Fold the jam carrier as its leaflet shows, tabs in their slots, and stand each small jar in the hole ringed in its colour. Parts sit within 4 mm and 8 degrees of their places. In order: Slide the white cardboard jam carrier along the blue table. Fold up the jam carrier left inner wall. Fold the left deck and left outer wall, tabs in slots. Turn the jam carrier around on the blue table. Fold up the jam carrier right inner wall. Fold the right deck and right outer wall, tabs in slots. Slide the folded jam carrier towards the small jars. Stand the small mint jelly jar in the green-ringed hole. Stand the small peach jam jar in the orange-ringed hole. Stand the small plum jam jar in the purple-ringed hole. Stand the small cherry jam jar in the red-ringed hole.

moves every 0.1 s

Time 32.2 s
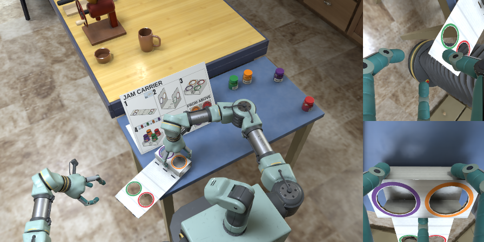C553 R477819443500600500524500403099t500439647i547524647m449529646e547759453 L398809400551582527572442539062t500539647i534481646m466481646e384758314

R508505495500535500500
R505510497500523501500t500502500
R503509498500512500500t500499500i498502500m506497501
R502503499t500493500i507508501m497503501
R501491499t500490499i514512500m490507500
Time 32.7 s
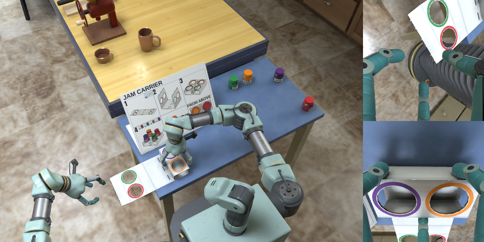C553 R479821442500600500497500400106t500436648i550527648m447530647e548763454 L398809400551582527572442539062t500539647i534481646m466481646e384759315

R500479498500499500500t500489499i515512499m489507500
R500469498500494501500i510507498m492505499
R501466499500487503500t500508500i498499499m504498499
R500473499500470506500t500516500i490494500m510494500
R500483499500454509500t500517500i489494500m510494500
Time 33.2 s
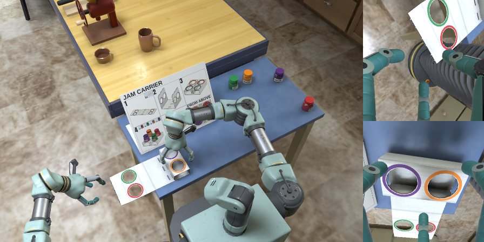C553 R478811442497600499515500401109t500439647i555532647m445532647e549757454 L398809400551582527572442539062t500539647i534481646m466481646e384758315

R498491499501441512500t500509500i489494500m511494500
R498495499501435513500t500502500i496497500m504498500
R497496498502433514500i495497500m504497500
R497497498504433514500t500502500i493496500m506496500
R497497498507434516500t500507500i489494500m510494500
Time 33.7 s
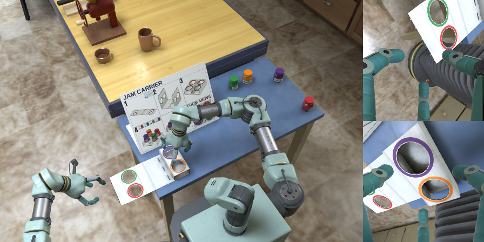C553 R476810441483598492585511449090t500445647i545526646m454526647e556755455 L398809400551582527572442539062t500539647i534481646m466481646e384758315

R497497498510435517500t500509500i489494500m511494500
R498497498511435518500t500509500i490494500m511494500
R498496498512435519500t500511500i490494500m510494500
R498496498514436519500t500512500i496497500m504498500
R497496498516437521500t500512500i494496500m507496500 L502499500
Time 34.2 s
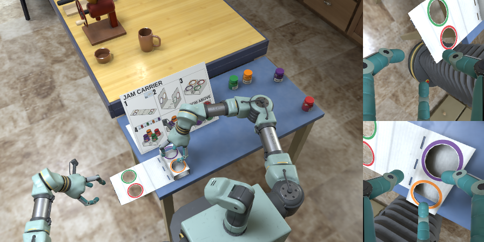C553 R475809440469594484587535534059t500462647i532519647m467519647e563757456 L398809400551582527572442539062t500539647i534481646m466481646e384758315

R497496498519438522500t500513500i490494500m511494500 L507503502
R497497498521439523500t500513500i490494500 L514509505
R497497498522439524500t500513500i489494500m511494500 L523518510
R497499498522442523500t500513500i489494500m511494500 L530524513
R498510498518453519500t500506500i490495500m509495500 L530524514
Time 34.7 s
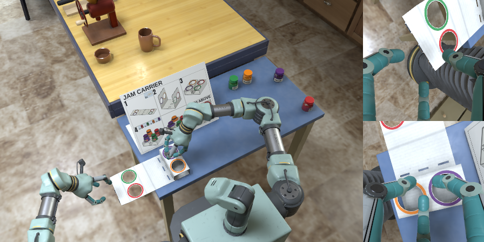C553 R473808440456587477520534592024t500481647i518510647m482511647e569760457 L404815403551582527572442539062t500539647i534481646m466481646e384760317

R499522498513467514500t500505500i495497500m505497500 L526519512
R500526498507482508500t500503499i497499499m503498499 L517511507
R501524498503491504500t500507498i494497497m506496497
R501518499t500501500i499499500m501499500
R501513500
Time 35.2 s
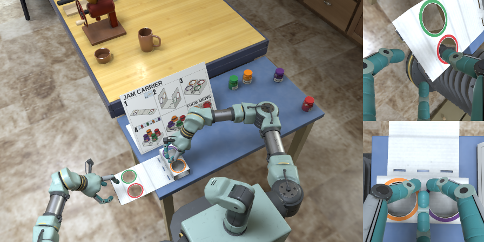C553 R472816439452584474495527596009t500487646i512507646m491505644e571767456 L409819406551582527572442539062t500539647i534481646m466481646e384763319

R501509500
Rm494504503
hold
Rm491507505
Rm489508506
Rm488509506
Rm487510506
Rm486510507
Rm484511507 L500499501
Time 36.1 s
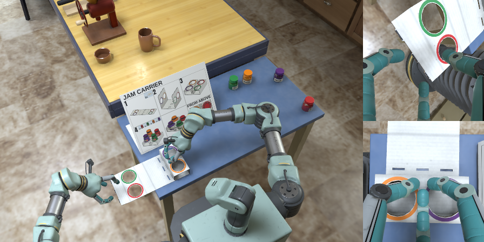C553 R472817440453584474495526596010t500485647i513507647m492503644e570768456 L410819406551582527572442539062t500539647i534481646m466481646e384763320

Rm483512507
Rm482513508
Rm481514508
Rm480515508
Rm479515508
Rm478516508
Rm478517508 L502505500
Rm477517508 L503515502
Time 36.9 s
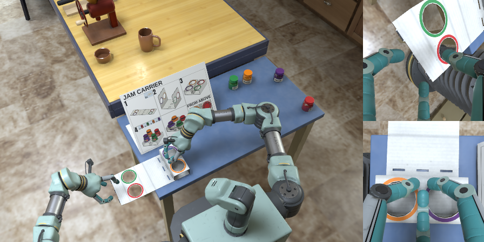C553 R472817439452584474495527596011t500485647i513507647m491504644e570768456 L409819406551582527572442539062t500539647i534481646m466481646e384763320

Rm476518508 L506526503500501501500
Rm475518509 L509535506
Rm475519509 L513533508499502502500
Rm474519509 L518524509498501504500e503506519
Rm473520509e498509499 L519511509496501509500e502495521
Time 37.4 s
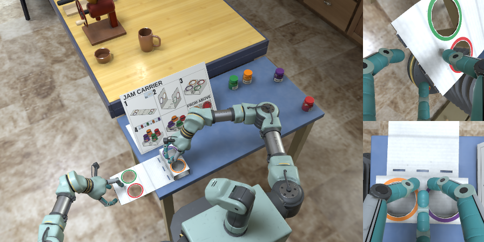C553 R472816439452584474495527596012t500485647i513507647m490505645e570767456 L413831408550583525573444538062t500539647i534481646m466481646e385768324

Rm473520508 L515502506493500515500
Rm472521508 L510496504490500522500
L506493502487500528500
Rm471522508 L506489503485500532500
Rm470522508 L506488503484500534500
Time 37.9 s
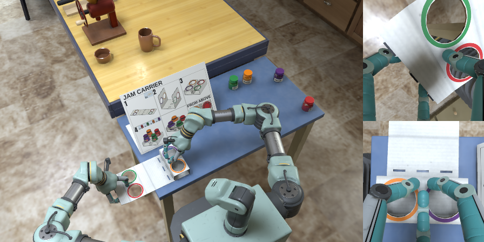C553 R472816439452584474495527596012t500485647i513507647m490506645e570768456 L416831410525596513585472544063t500539647i534480646m466480647e386760335

L508486505484500533500
Rm469523508 L509485506486500530500i500501501
Rm468523508 L512485507489500523500
Rm468524508 L515484507t500502500m501501500
Rm467524508 L518486508498500504500i499503500
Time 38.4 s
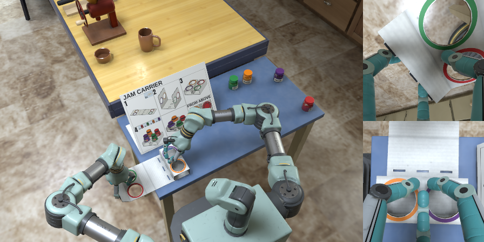C553 R472816439452584474495527596012t500485647i513507647m489506645e570768456 L418825411490599495588511546063t500538646i534477647m466480647e393747354

L521489509502500495500
Rm466525507 L523494509505500488500i500506499m500502500
L524498510507500483500i500507499
Rm465526507 L522503509508500482500t500499500
L520506509508500484500i499506499m500503500
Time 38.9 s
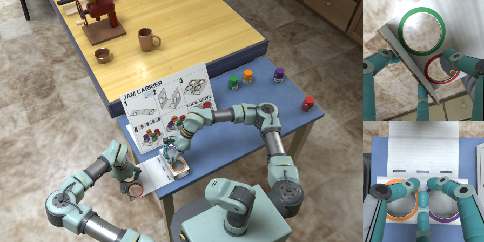C553 R472816439452584474495527596013t500485647i513507647m488506646e570768456 L426823415503600501588497547064t500540646i534479647m466478647e393750354

L517510508507501487500
L514513506505501489500
Rm465526507 L510512504504500492500i499504500
hold
Li499501500
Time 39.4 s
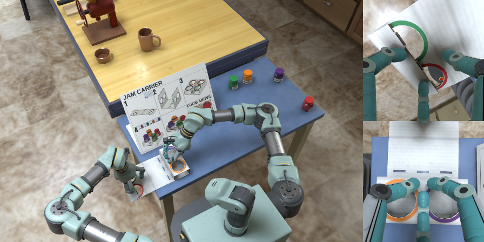C553 R472816439452584474495527596013t500485647i513507647m488507646e570768456 L431827417516598508587482545061t500539646i534484646m466480647e391757351

Rm464526506 Li500497500
Li500496500
hold
Rm464527506
hold
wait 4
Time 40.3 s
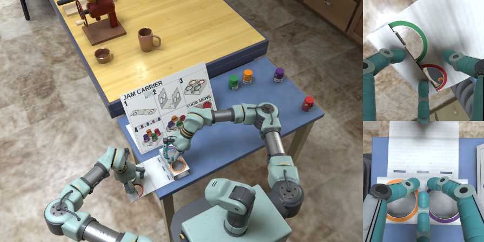C553 R471816439452584474495527596013t500485647i513507647m488507646e570768456 L431827417517598509587481545061t500539646i533481646m466481647e391757350

L498496499m499502499
L492489496
L484481492500500499500
L476473489502500495500m499500500
L471470486506500487500
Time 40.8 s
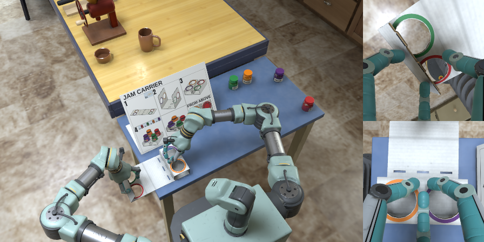C553 R472816439452584474494527596013t500485647i513507647m488507646e570768456 L426822415519598510587478545061t500539646i533481646m466483646e389755346

L467470485510500479500m500498501
L469477485513500474500t500492500i493504500m507502501
L474489488513500473500t500488500i490506500m510504500
L480501491513500474500t500488500i490506500m511505500
L483508493512500475500t500488500i490506500m511506500
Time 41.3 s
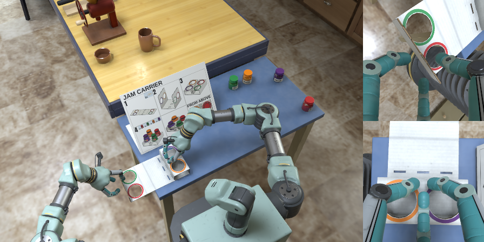C553 R471816439452584474495527596014t500485647i513507647m488507646e570768456 L417816410550583525574444538040t500527646i524486646m475486646e384761326

L484516494512500475500t500490500i491505500m510505500
L484525493513500473500t500495500i496502500m504502500
Rm464526506 L485533493513500475500t500497500i496502500m505503500
L487537494511499479500t500498499i497502499m503502499
L491531496508499486500t500494498i493504497m508505497
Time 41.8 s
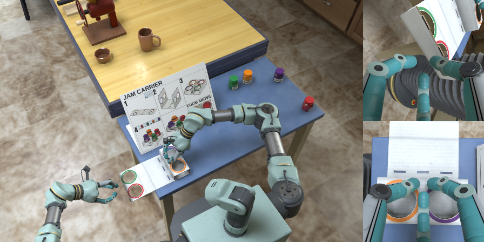C553 R471816439452584474495527596014t500485647i513507647m488507646e570768456 L411826407573557537551418527022t500519646i517490646m484490646e385773319

L496519498t500499499i499501499m502501499
L499509499502500497500t500496499i495503498m505503498
Rm465525507 Lt500501501i501499501m499499501
L501500500t500497499i496502499m503502499
Lt500503501i503498502m497498502
L502500501
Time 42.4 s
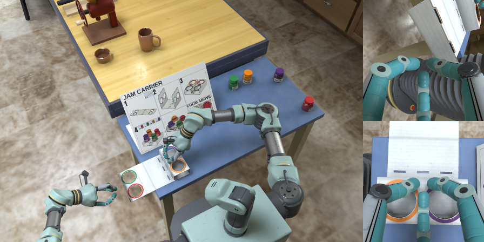C553 R471816439452584474495527596014t500485647i513507647m488507646e570768456 L410830407575553539547415524013t500515645i513493645m488493645e385778319

L505508502500500499500
L510518504501500498500e503509509
L515526507501500497500
L519527509
L521520510
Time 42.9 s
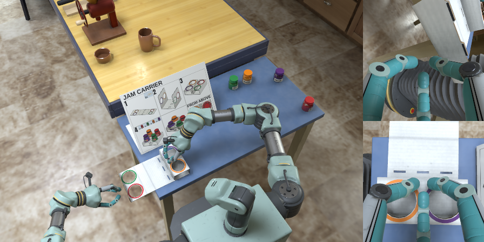C553 R471816439452584474495527596014t500485647i513507647m488507646e570768456 L414836409577550539545414523020t500518646i516491646m485491647e386781322

L521510509500500501500
L515498506498499506500
L507489502495500511500
L502483500492500516500t500501501
Rm466525507 L502479500490500519500
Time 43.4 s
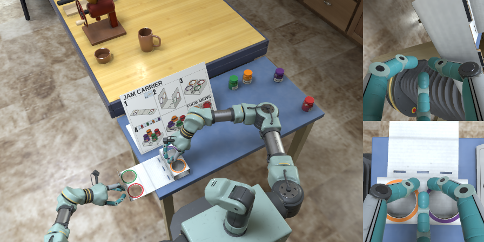C553 R471816439452584474495527596014t500485647i513507647m488507646e570768456 L418837411572558537552419527019t500516645i516491646m485491647e386779323

L502478501489500521500
L503476501489500522500t500504502
L504475502490500522500t500505502
L505474503490500522500t500506502
L508473505491500519500t500506502
